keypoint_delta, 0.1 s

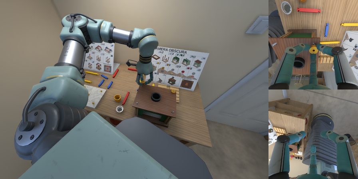R 528 277 -67, -24 96 17, -58 0 -82, 49, tips 0 -33 147, 28 16 147, -28 16 146. L 53 395 389, 0 100 0, -24 0 97, 20, tips 0 19 146, 15 -9 146, -15 -9 146. Base. Head 35 50. Camera 599, 0 77 64, 100 0 0

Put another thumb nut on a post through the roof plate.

R500500500503500503497500496t500501500i500500500m500500500 L498500499504500486497500515t500492496i491506495m509507495 B500500500
